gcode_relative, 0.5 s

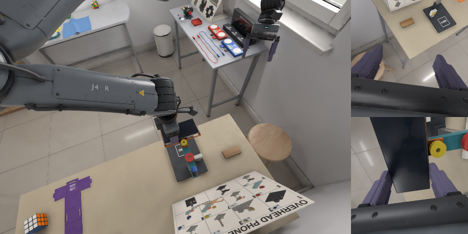R 208 -369 253, 0 -1 -100, 76 -65 0, 70. L 373 82 334, 15 -71 -69, -98 -21 0, 94. Base. Camera 407 -561 818, -34 39 -86, 85 51 -10

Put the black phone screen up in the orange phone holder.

T1 G91 G1 X-0.3 Y1.1 Z-14.5 A-0.3 B-0.4 C0.0 S59.5
